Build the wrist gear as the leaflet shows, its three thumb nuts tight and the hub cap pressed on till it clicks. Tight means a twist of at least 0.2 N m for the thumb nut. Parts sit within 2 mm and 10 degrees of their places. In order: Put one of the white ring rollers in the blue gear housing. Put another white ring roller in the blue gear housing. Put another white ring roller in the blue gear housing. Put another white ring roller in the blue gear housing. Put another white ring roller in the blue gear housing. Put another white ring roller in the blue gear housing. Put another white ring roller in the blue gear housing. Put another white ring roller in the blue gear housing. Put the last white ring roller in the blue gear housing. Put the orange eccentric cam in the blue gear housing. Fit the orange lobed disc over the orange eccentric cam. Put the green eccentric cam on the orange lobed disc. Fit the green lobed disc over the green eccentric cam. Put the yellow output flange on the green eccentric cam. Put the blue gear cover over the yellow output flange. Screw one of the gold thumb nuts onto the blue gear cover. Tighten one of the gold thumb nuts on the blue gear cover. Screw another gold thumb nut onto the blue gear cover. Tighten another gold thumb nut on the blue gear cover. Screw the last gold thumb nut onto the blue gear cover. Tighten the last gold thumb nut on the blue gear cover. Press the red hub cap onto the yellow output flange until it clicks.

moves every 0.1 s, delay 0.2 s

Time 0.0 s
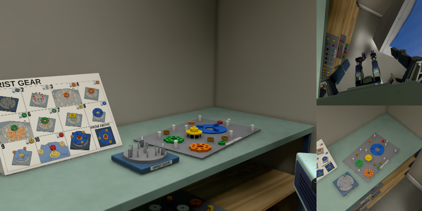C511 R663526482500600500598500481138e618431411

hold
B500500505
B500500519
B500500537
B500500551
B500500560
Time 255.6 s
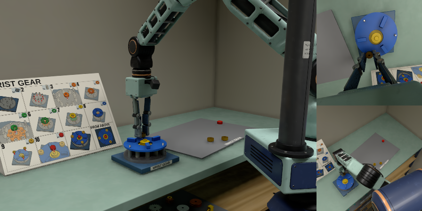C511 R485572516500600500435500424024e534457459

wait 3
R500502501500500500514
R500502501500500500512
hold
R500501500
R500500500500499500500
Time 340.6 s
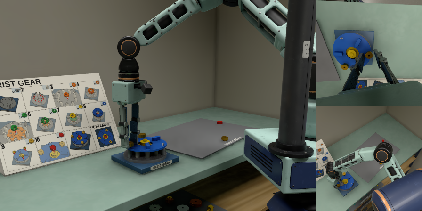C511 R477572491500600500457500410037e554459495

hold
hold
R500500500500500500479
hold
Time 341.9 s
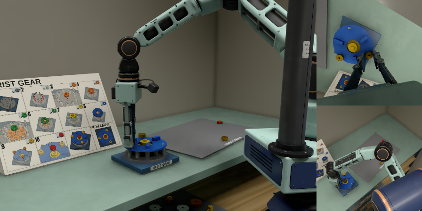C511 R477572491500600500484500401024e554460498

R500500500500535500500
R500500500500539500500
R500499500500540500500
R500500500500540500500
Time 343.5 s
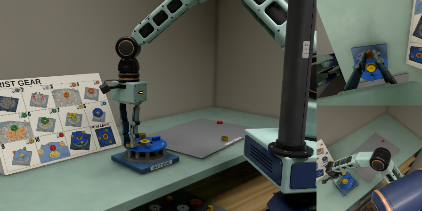C511 R477572491500600500429500570024e548452479

R500499500500539500500
R500499500500539500500
R500499500500539500500
R500499500500539500500
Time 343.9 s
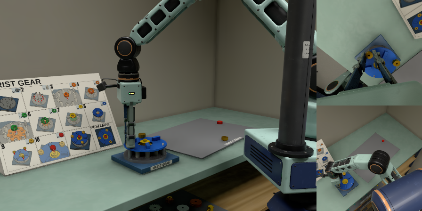C511 R477572491500600500481500598024e546451475

R500499500500540500500e495499486
R500499500500539500500
R500499500500539500500
R501499500500540500500
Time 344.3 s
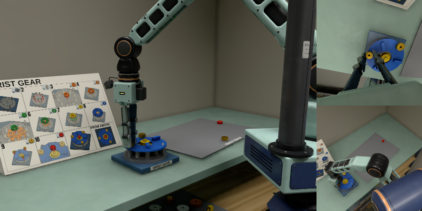C511 R477572491500600500540500592024e544450469

R501499500500539500500
R500499500500539500500
R500499500500540500500
R500499500500539500500
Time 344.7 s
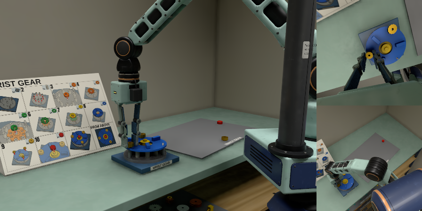C511 R477572491500600500585500553024e543450465

R499499500500539500500
R499499500500540500500
R499500500500540500500
R499500500500539500500
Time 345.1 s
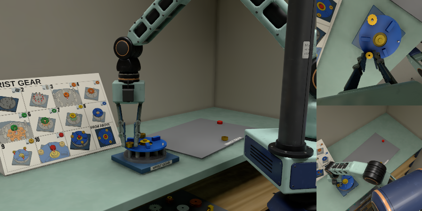C511 R477572491500600500600500495024e541450460

R499500500500539500500
R499500500500539499500
R499500500500540499500
R499500499500540500500
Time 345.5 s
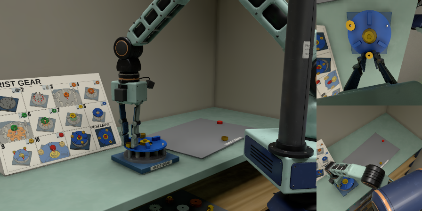C511 R477572491500600500575500434024e538452454

R499500499500540500500e494504486
R499500499500541500500
R500500500500541500500
R501500500500540500500
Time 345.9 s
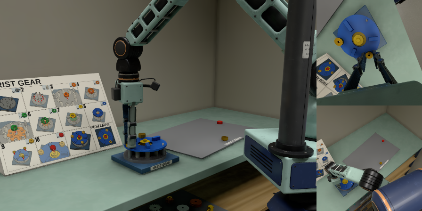C511 R477572491500600500532500405025e537453450

R501499500500539500500
R500499500500531500500
R500499500500524500500
R500499500500513499500
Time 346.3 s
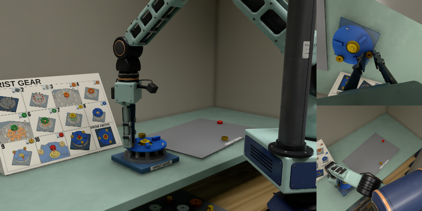C511 R477572491500600500468499405025e534455445

hold
R500499500500501500500
hold
hold
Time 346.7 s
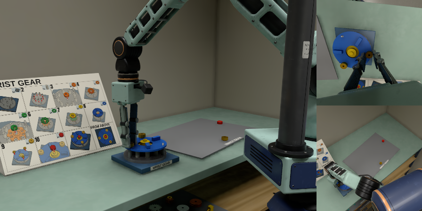C511 R477572491501600499453500412025e534455444

hold
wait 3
R500499500500500500514
R500499500500500500513
hold
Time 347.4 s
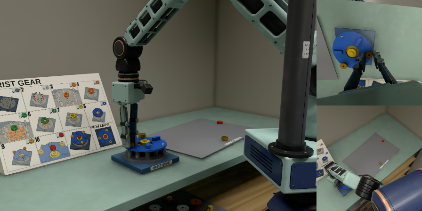C511 R477572491500600500453500412025e534455444

hold
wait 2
R500498500500496500500
R500496500500491500500
R501492500500484500500
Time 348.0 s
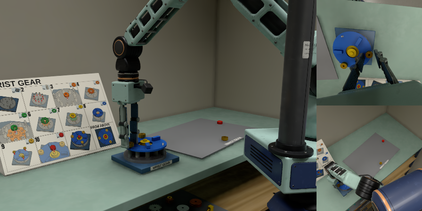C511 R477572491500600500453500412038e534455444

R501489500500478500500
R501489500500476500500
R500490500500477500500
R500492499500482500500
